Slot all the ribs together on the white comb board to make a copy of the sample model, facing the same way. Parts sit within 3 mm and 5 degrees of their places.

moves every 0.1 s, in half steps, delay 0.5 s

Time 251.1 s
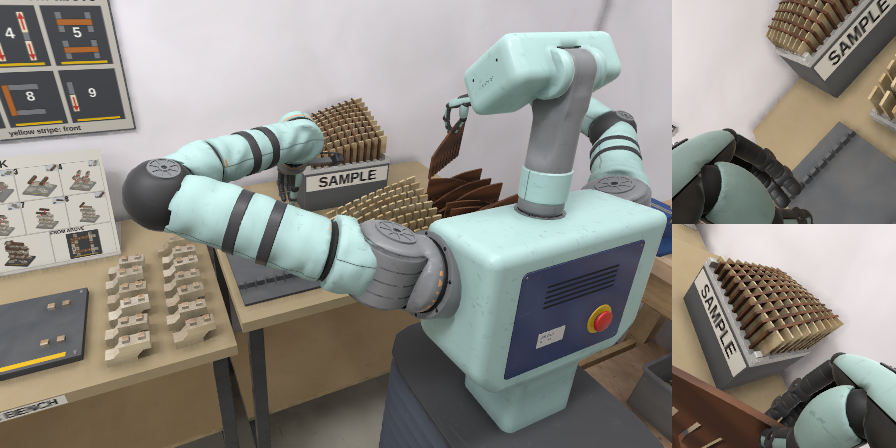C531 R585593546497600504422495562002t512531605i519545606m504547605e657569483 L477606457500600501540501408012t513473605i518449605m503448605e446560371

R477494465498472501500
R477496465500470500500
R479496464500470500500
R479496464500470500500
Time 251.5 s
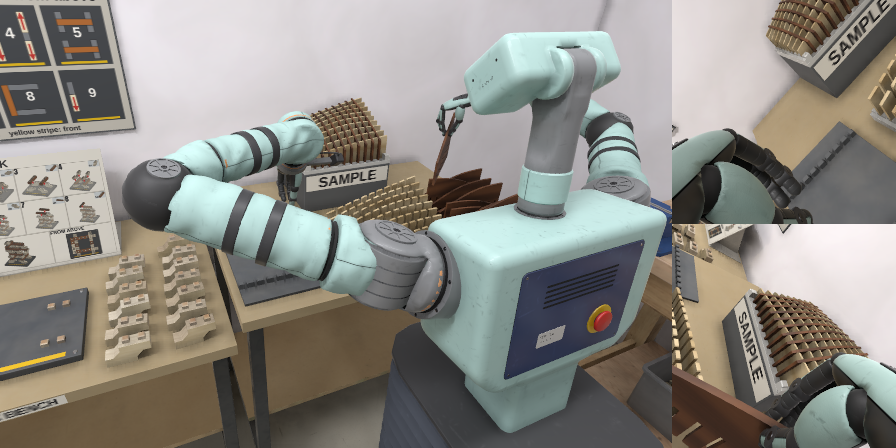C531 R580592538497600504410496543002t512531605i519545606m504547605e656570484 L477606457500600501540501408012t513473605i518449605m503448605e446560371

R477496465500472500500
R477496465500472500500
R477498465499472498500t502509497m500497498
R478498466499474498500
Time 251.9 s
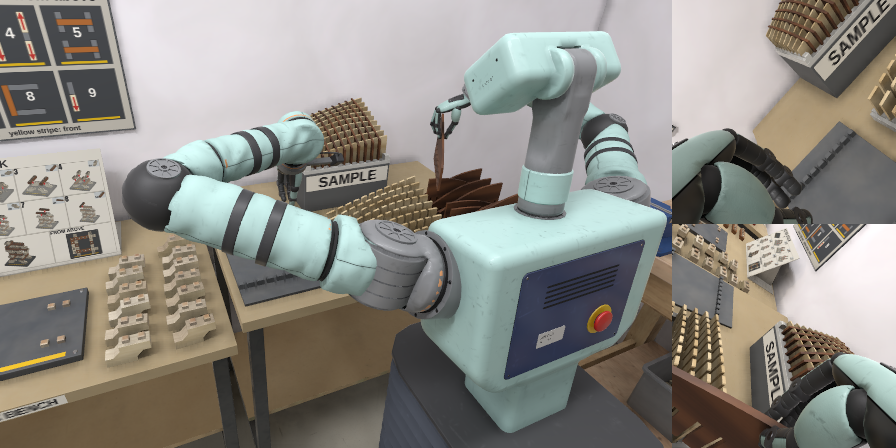C531 R574592531497600503402496522002t512531605i519545606m504547605e654572485 L477606457500600501540501408012t513473605i518449605m503448605e446560371

R479498468500476500500
R484500472500478500500
R488502475500482500500
R488504479500484500500
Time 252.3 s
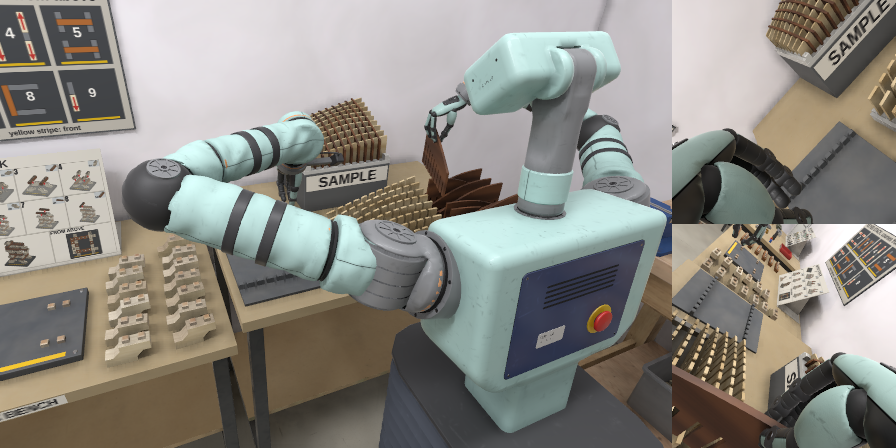C531 R569591523496600503400496499002t512531605i519545606m504547605e651573486 L477606457500600501540501408012t513473605i518449605m503448605e446560371

R490508483500486500500
R492510486500490500500
R493510488500492500500
R498508492
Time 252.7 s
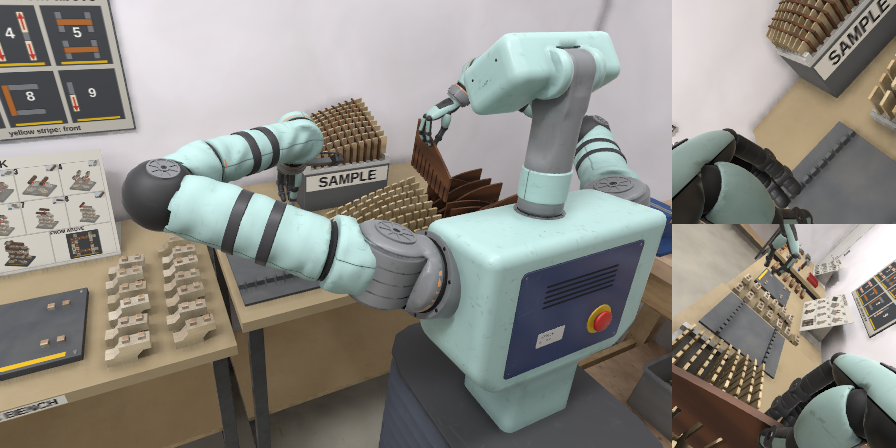C531 R565592517497600502402497481002t513531605i519545606m504547604e647574488 L477606457500600501540501408012t513473605i518449605m503448605e446560371

R501504495500498500500
hold
R501496497
hold
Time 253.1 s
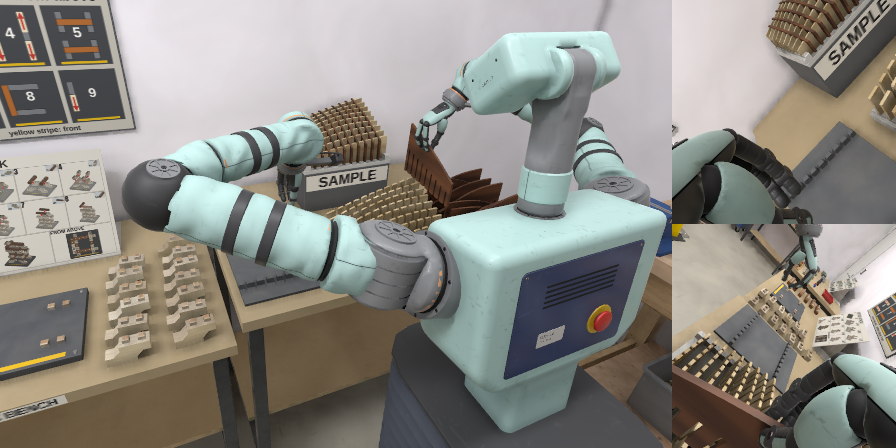C531 R562594513497600502405497470002t513531605i519545606m504547604e645575489 L477606457500600501540501408012t513473605i518449605m503448605e446560371

hold
hold
R502500496500498500500
R503502498497498499500
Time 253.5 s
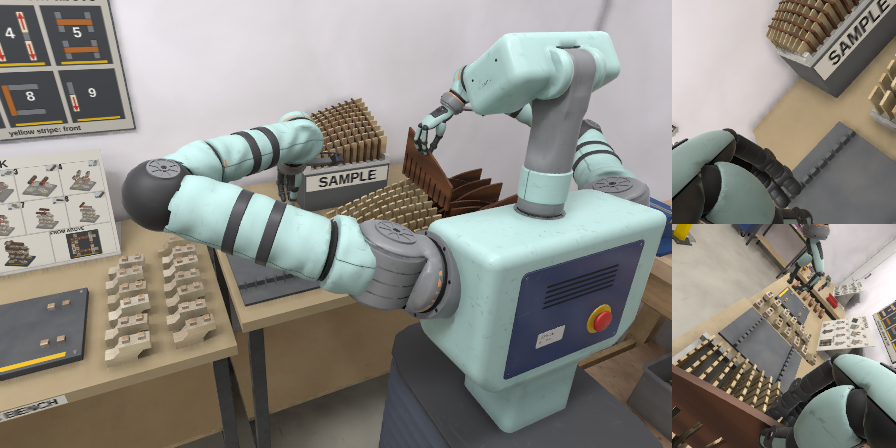C531 R562596512497600501405497468002t513531605i519545606m504547604e644576489 L477606457500600501540501408012t513473605i518449605m503448605e446560371

R503500498
R503500498497500499500
R502500496497498499500
R502500496499498498500
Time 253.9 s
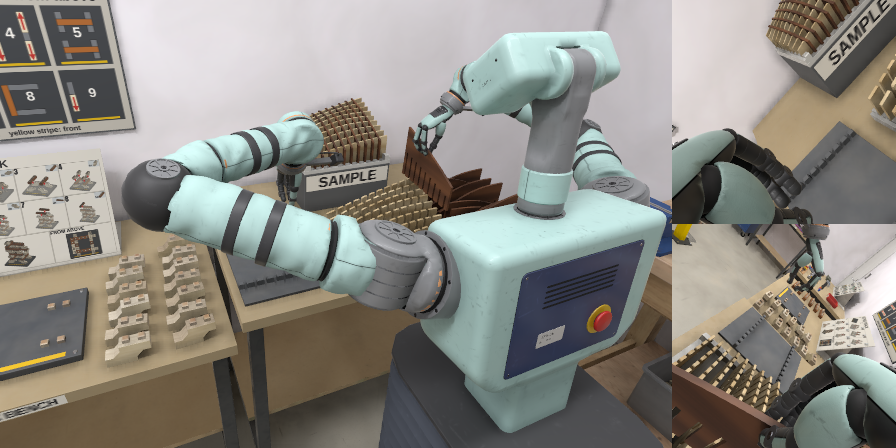C531 R561596512497600501405497468002t513531605i519545606m504547604e644576489 L477606457500600501540501408012t513473605i518449605m503448605e446560371

hold
hold
hold
hold
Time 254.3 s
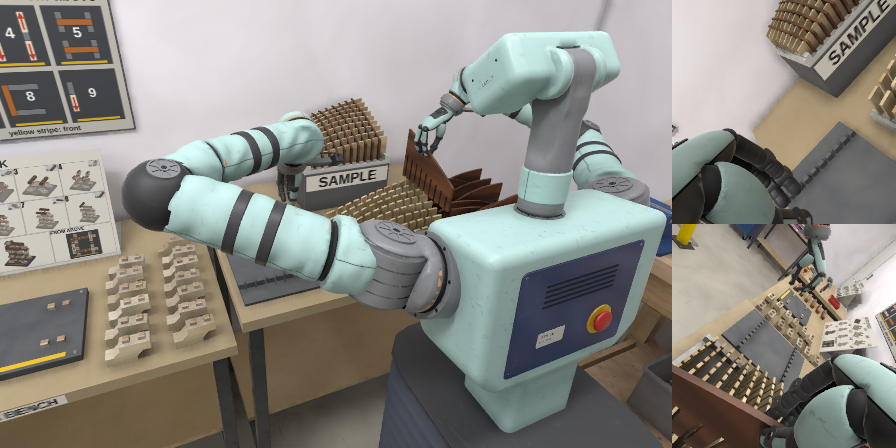C531 R562597512498600499406497467002t513531605i519545606m504547604e644577489 L477606457500600501540501408012t513473605i518449605m503448605e446560371

R502498499498500501500
R502500499
R502500499497500499500
R502500499
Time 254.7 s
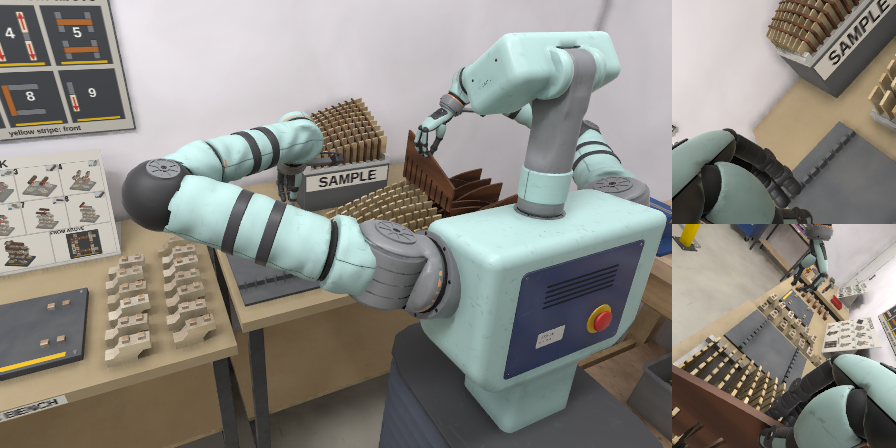C531 R562597512498600499406498466002t513531605i519545606m504547604e644577489 L477606457500600501540501408012t513473605i518449605m503448605e446560371

R501504497
R502506496t502510497m500498500
R503506498
R502506499
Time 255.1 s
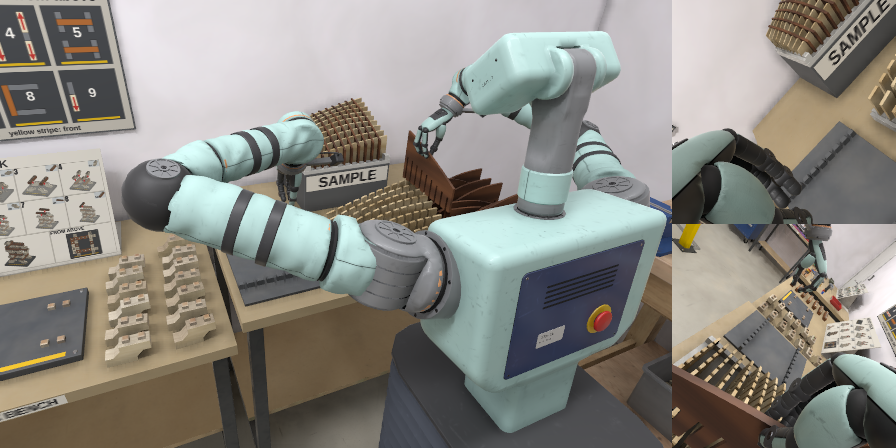C531 R562598512498600498406497466002t513531605i519545606m504547604e644577489 L477606457500600501540501408012t513473605i518449605m503448605e446560371

R502508499
R502508499
R502506499
R502506496
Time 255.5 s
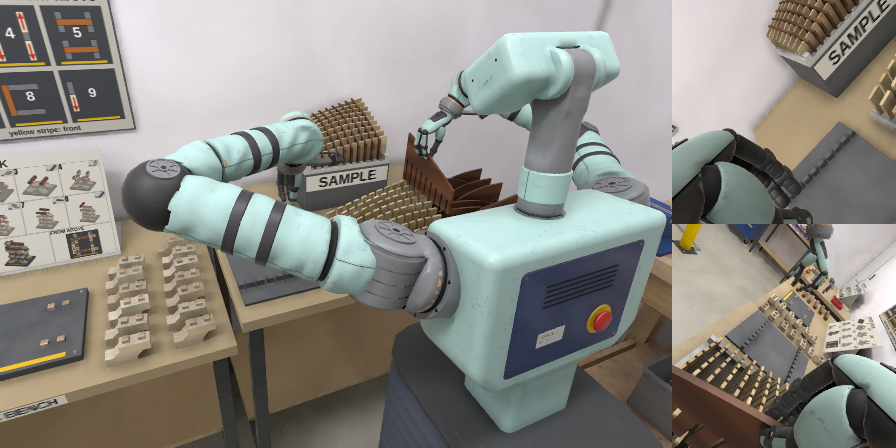C531 R562599512498600497406497466002t513531605i519545606m504547605e644578489 L477606457500600501540501408012t513473605i518449605m503448605e446560371

R502508496e502500499
R501508497
R501508497
R501508497
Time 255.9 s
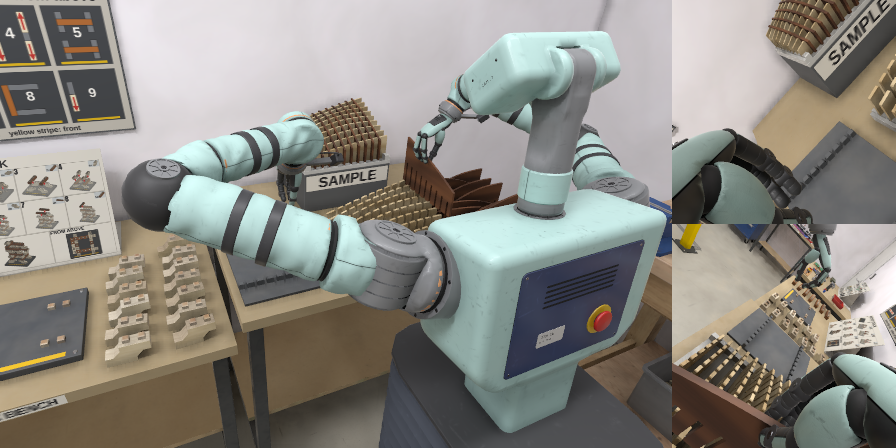C531 R562602512498600497406497466002t513532605i519545606m504547605e644579489 L477606457500600501540501408012t513473605i518449605m503448605e446560371

R502506499
R501506497
R501506497
R501506497
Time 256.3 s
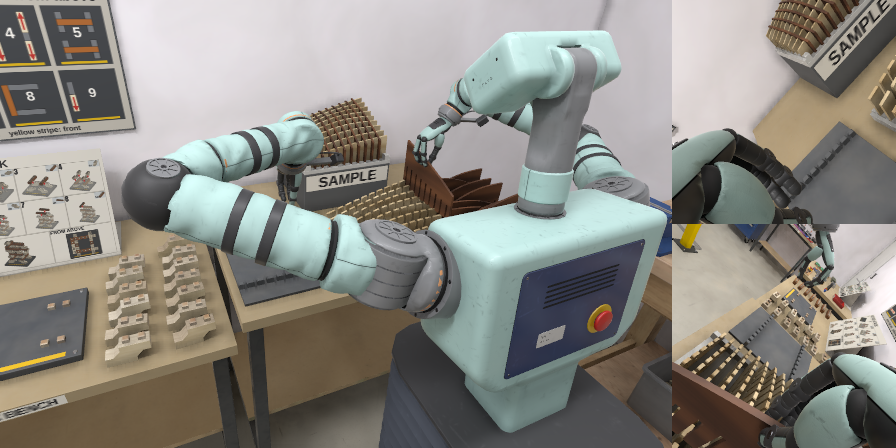C531 R562604512498600497406497466002t513532605i519545606m504547605e645580489 L477606457500600501540501408012t513473605i518449605m503448605e446560371

R501508497
R501508497
R502508496
R502508496m500497498
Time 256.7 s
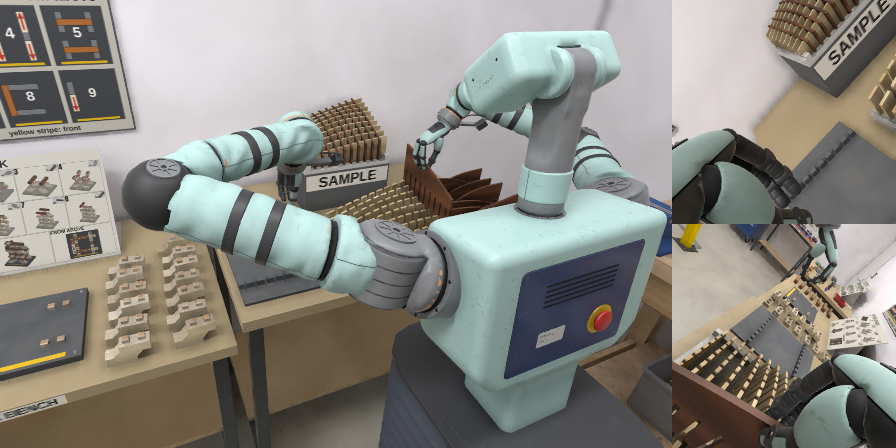C531 R562607512498600497406497466002t513532605i519545606m504547605e645581489 L477606457500600501540501408012t513473605i518449605m503448605e446560371

R501506497
R501506497
R502508496
R503508498
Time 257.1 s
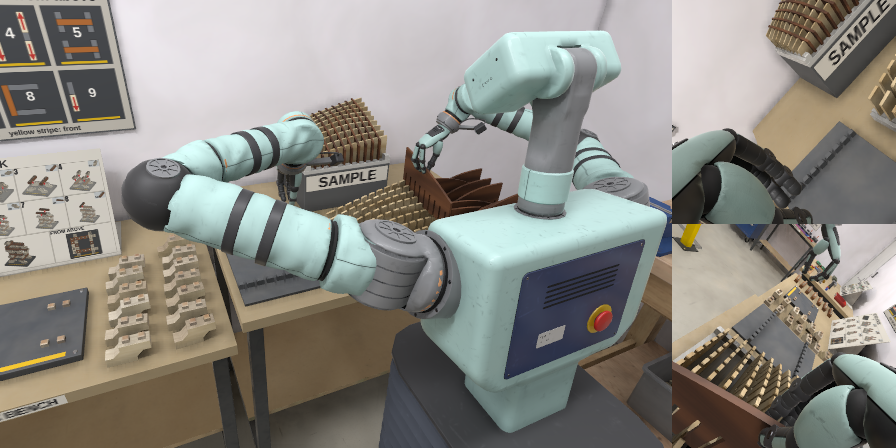C531 R562609512498600497406497467002t513532605i519545606m504547605e645582489 L477606457500600501540501408012t513473605i518449605m503448605e446560371

R502506499
R500504500
hold
hold
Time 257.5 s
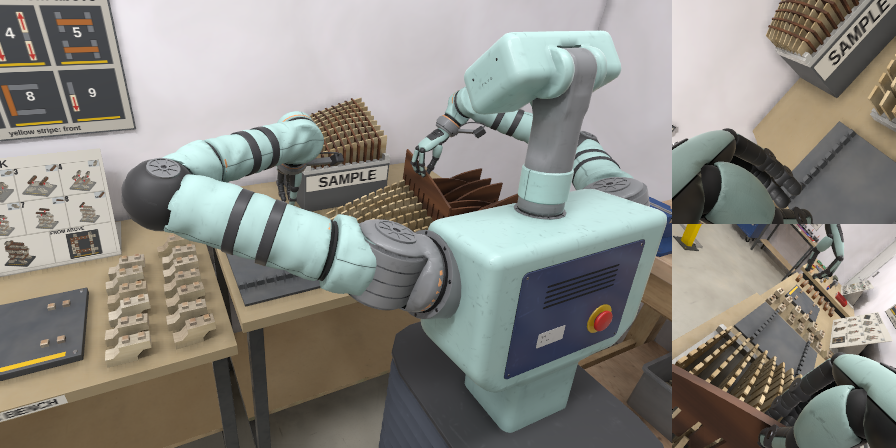C531 R562611512498600497406497466002t513532605i519545606m504547605e646584489 L477606457500600501540501408012t513473605i518449605m503448605e446560371

hold
R502496496503500501500
R502496496504500502500
R502496499504500502500
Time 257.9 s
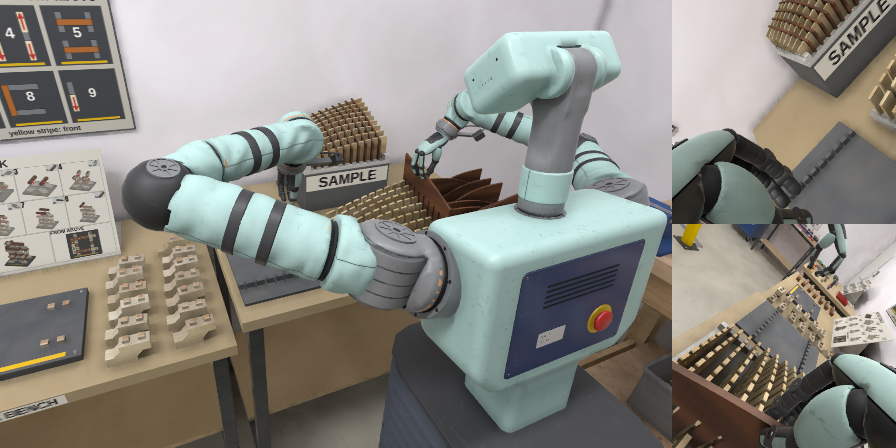C531 R562613512498600497406497466002t513532605i519545606m504547605e646585489 L477606457500600501540501408012t513473605i518449605m503448605e446560371

R501498497
R501498497503500501500
R501496497505500501500
hold
R502496496503500501500
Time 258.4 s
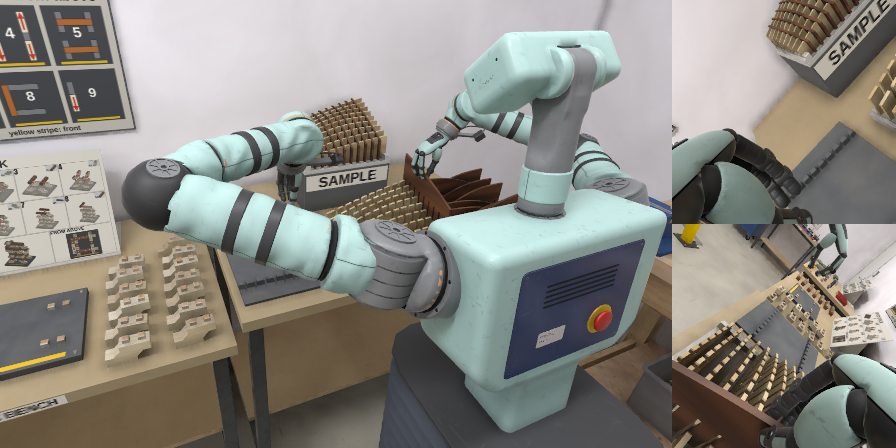C531 R562613512498600498406497466002t513532605i519545606m504547605e647585488 L477606457500600501540501408012t513473605i518449605m503448605e446560371

hold
R502496499501500502500
hold
hold
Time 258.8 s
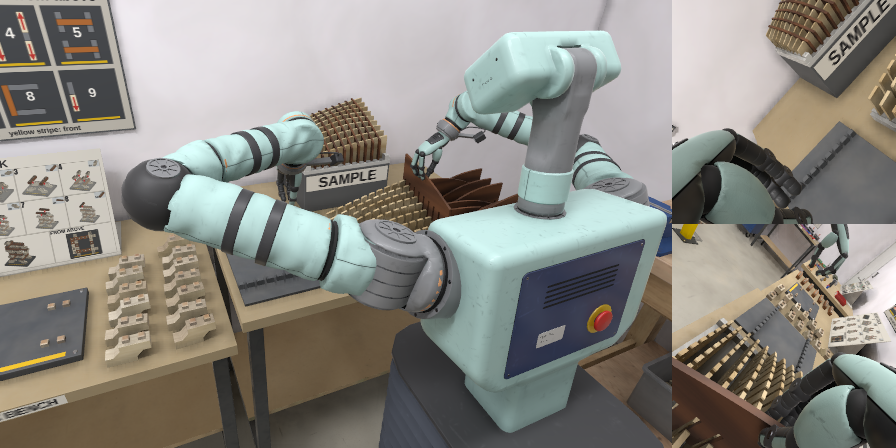C531 R562613512497600501406497466002t513532605i519545606m504547605e647585488 L477606457500600501540501408012t513473605i518449605m503448605e446560371

hold
Rt502514495i498490496m500496498
R503498498t502516494i498489495m500495498
R504498500
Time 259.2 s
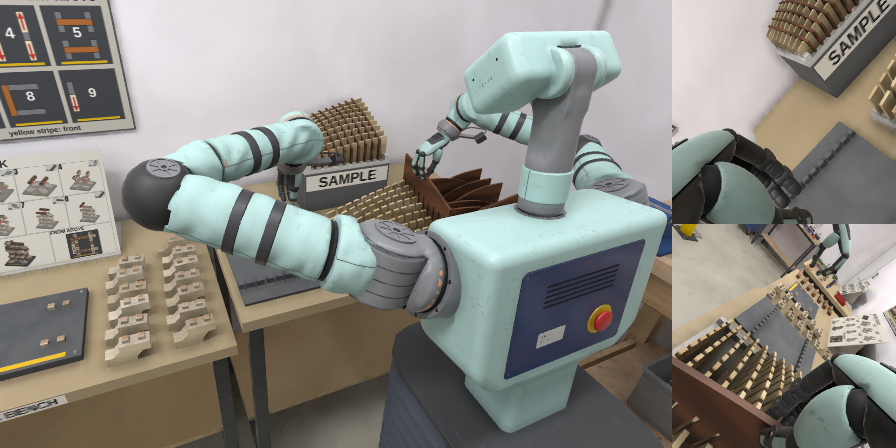C531 R562613512496600502406497466002t513532605i519545606m504547605e648585488 L477606457500600501540501408012t513473605i518449605m503448605e446560371

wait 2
R503498498503500501500
hold
R502496499503500501500
R501498497503500501500
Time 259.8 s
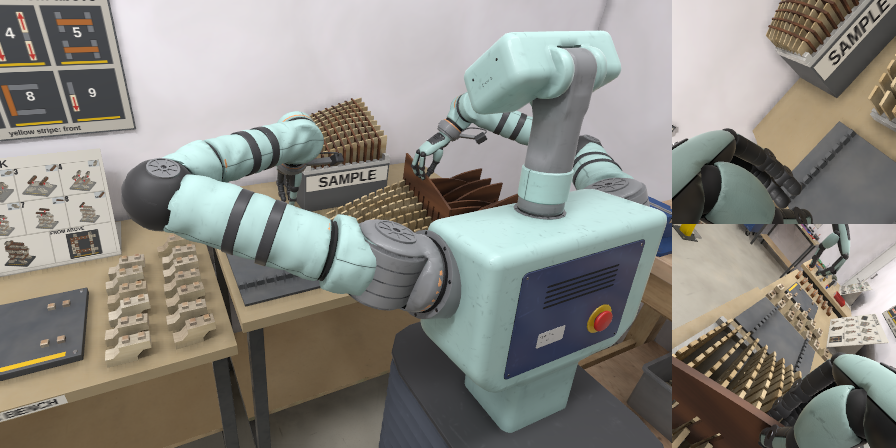C531 R563613512496600502406497466001t513532605i517545605m503547605e648586488 L477606457500600501540501408012t513473605i518449605m503448605e446560371

R501498497504500502500
R501498497504500502500
R501498497503500501500
hold
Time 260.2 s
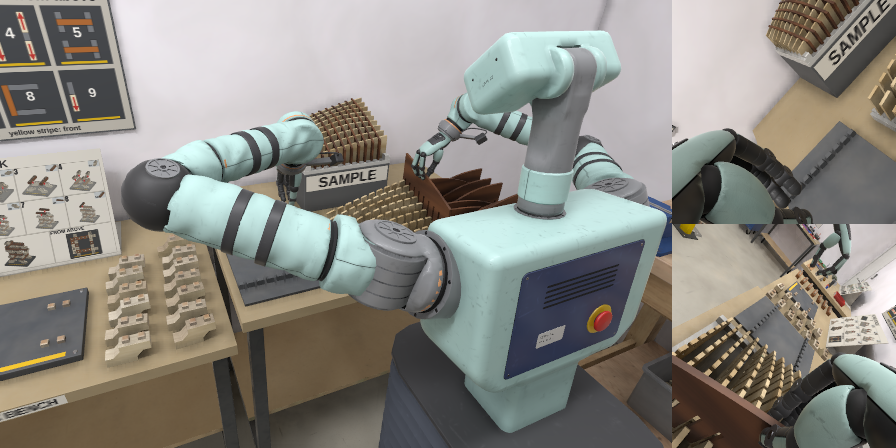C531 R563613512495600504406497466001t513532604i517545605m503547605e648586488 L477606457500600501540501408012t513473605i518449605m503448605e446560371

hold
hold
hold
R501498497499500498500
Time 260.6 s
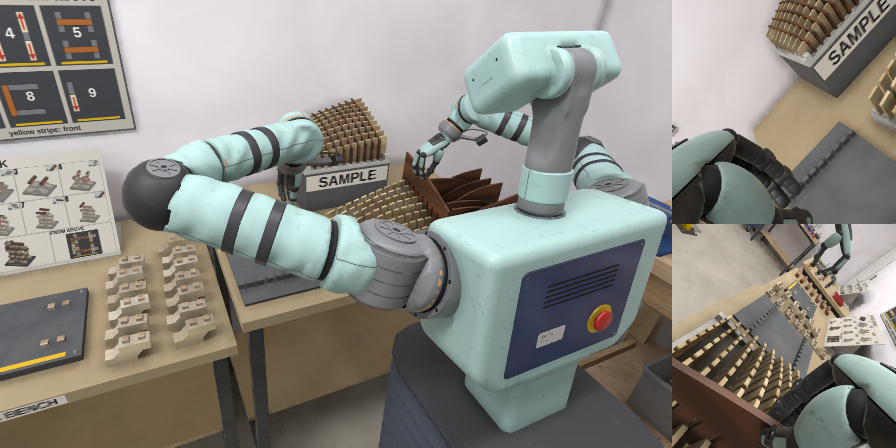C531 R562614512494600506406497466001t513532605i517545605m503547605e649586488 L477606457500600501540501408012t513473605i518449605m503448605e446560371

hold
R501498495499502498500
R502498496
R502500499
hold
R501500497
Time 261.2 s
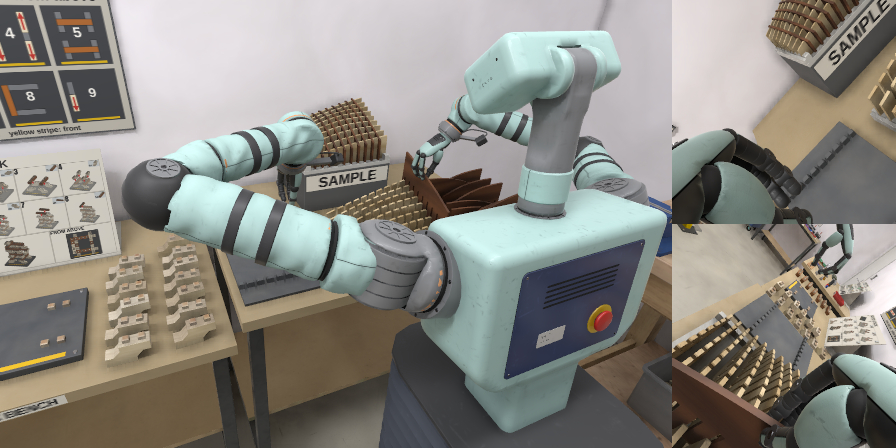C531 R562614512495600506406497466001t513532605i517545605m503547605e649586488 L477606457500600501540501408012t513473605i518449605m503448605e446560371

hold
hold
hold
hold
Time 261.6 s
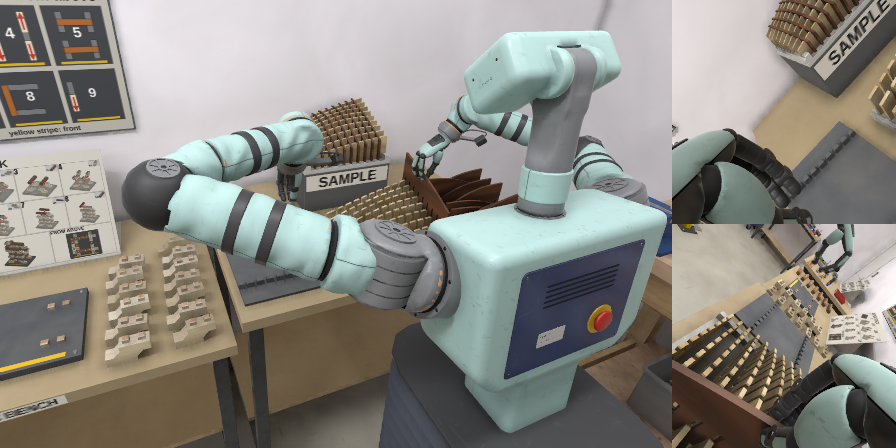C531 R562614512496600506406498467001t513532605i517545605m503547605e649586488 L477606457500600501540501408012t513473605i518449605m503448605e446560371

R502498499499498498500
hold
R501498497
R501500497
R501502497
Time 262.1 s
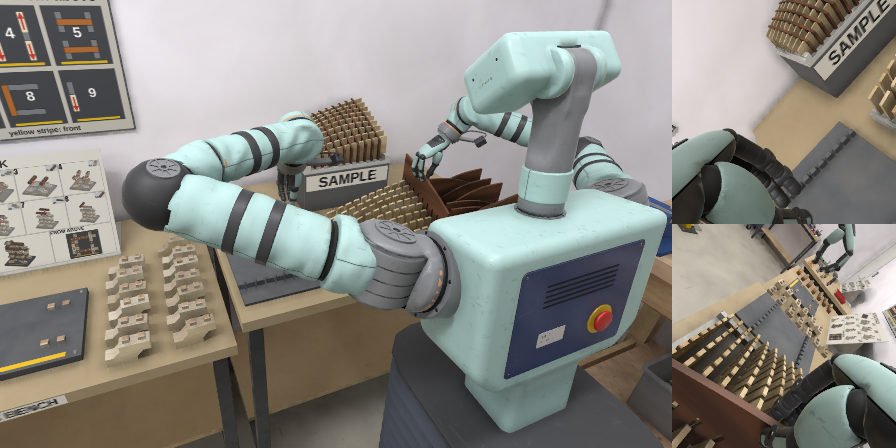C531 R562615512496600506406498467001t513532605i517545605m503547605e649586488 L477606457500600501540501408012t513473605i518449605m503448605e446560371

R501502497
R502502496
R503502498
R502502499
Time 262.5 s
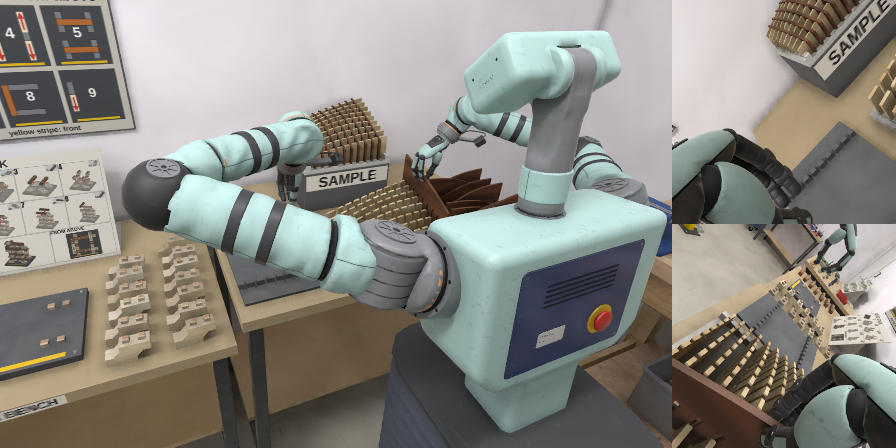C531 R562615512496600505406498466001t513532605i517545605m503547605e648586488 L477606457500600501540501408012t513473605i518449605m503448605e446560371

R501502497
R501502497
R501504497
R501504497
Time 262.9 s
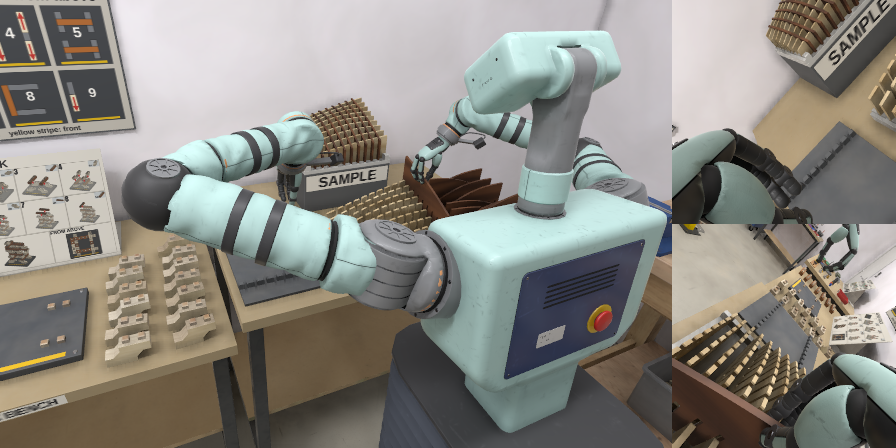C531 R562617512497600505406498466001t513532605i517545605m503547605e648587488 L477606457500600501540501408012t513473605i518449605m503448605e446560371

R501504497t501516494i500490497
R501504497
R501502497
hold
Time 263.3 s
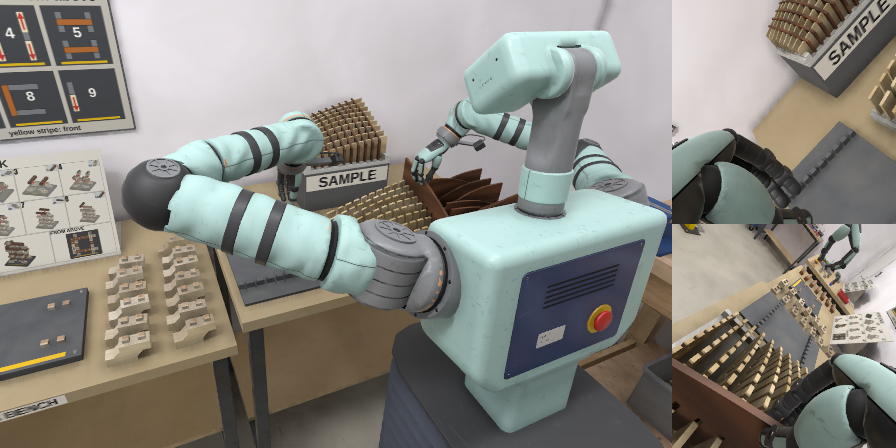C531 R562618512496600505406498466001t513532605i517545605m503547605e649588488 L477606457500600501540501408012t513473605i518449605m503448605e446560371

hold
R503498498
R503502498498500501500t501513495i498491496
R502504499t501512495i498492496m500496498
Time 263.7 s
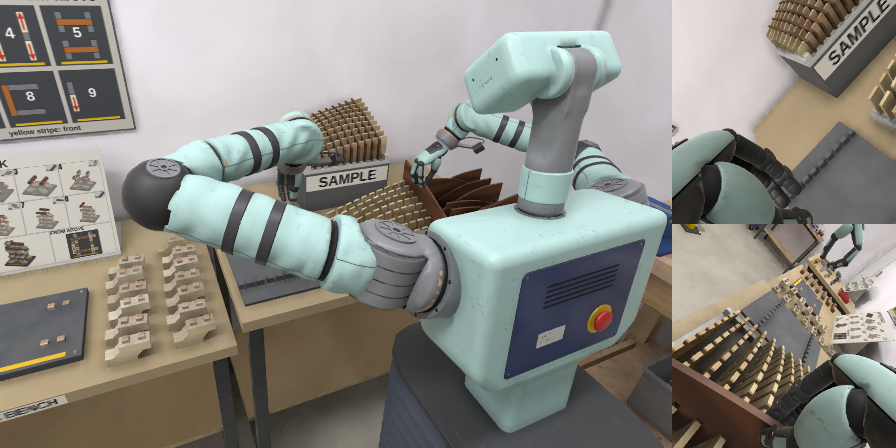C531 R562619512496600505406498466001t513532605i518545606m503547605e649589488 L477606457500600501540501408012t513473605i518449605m503448605e446560371

R502504499t501511496i499492497
R502504499i500493497
R502504499t501511497m501497499
R501506497t501510497
R501506497i499494498
